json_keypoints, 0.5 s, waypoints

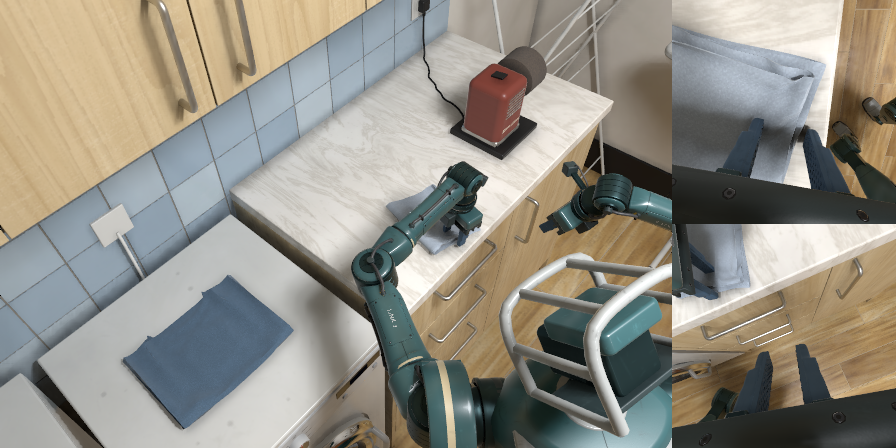R 501 -93 1030, 39 27 -88, 56 -83 0, 26. L 572 102 921, 5 1 -100, -84 -54 -5, 42. Camera -328 339 2069, 64 4 -77, -2 -100 -7
{"right": {"points": [453.6, -125.3, 1135.3, 488.0, -74.6, 1029.7, 513.7, -112.2, 1029.8]}, "left": {"points": [565.3, 100.3, 1040.9, 545.7, 85.3, 919.4, 598.1, 118.8, 922.8]}}

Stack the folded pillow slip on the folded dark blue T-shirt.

{"right": {"points": [453.5, -125.3, 1135.3, 488.0, -74.6, 1029.7, 513.7, -112.3, 1029.8]}, "left": {"points": [566.2, 102.1, 1031.7, 551.0, 89.4, 910.4, 595.7, 118.0, 913.5]}}
